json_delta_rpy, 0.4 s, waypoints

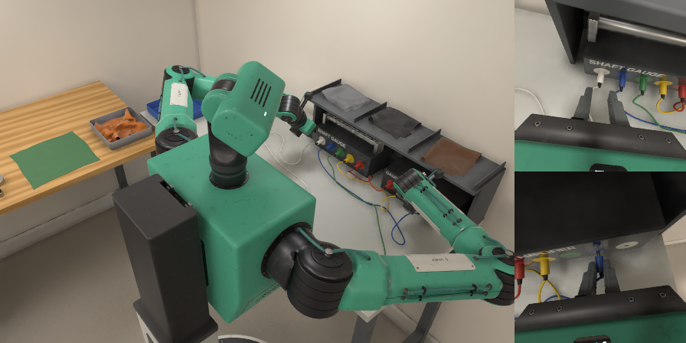R 702 -121 892, 56 -1 -83, -2 -100 0, 12. L 678 353 933, 60 -1 -80, 0 -100 1, 26. Base. Camera -343 -571 1891, 49 59 -64, 77 -64 0

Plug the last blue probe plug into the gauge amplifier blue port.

{"right": {"position": {"x": 6.0, "y": -1.2, "z": -2.0}, "rotation": {"roll": 0.0, "pitch": -3.3, "yaw": 0.7}, "grip": 0.00}, "left": {"position": {"x": 1.1, "y": -0.5, "z": -0.6}, "rotation": {"roll": 0.1, "pitch": 0.1, "yaw": 0.0}}, "base": {"forward": 0.2, "left": 0.3, "turn_left": 0.0}}
